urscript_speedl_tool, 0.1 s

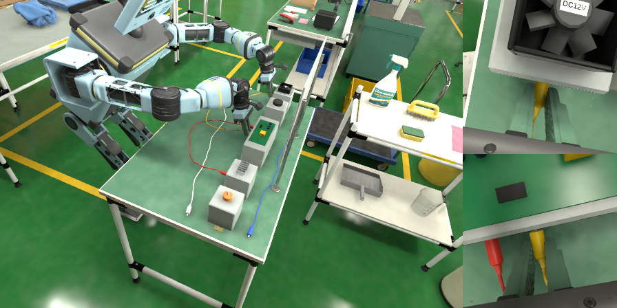R 149 758 952, 30 94 -13, -38 -1 -93, 13. L 286 758 1279, 30 94 -13, -38 0 -92, 13. Base. Camera 816, 7 69 72, 99 -10 0

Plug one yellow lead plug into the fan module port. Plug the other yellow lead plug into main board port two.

speedl(in_tool([0.016, 0.000, 0.006, 0.00, 0.00, 0.00]), a=5) # right
rq_move(255) # right
speedl(in_tool([0.015, 0.001, -0.004, 0.00, 0.00, 0.00]), a=5) # left
rq_move(255) # left
set_base([0.000, 0.000, 0.00])
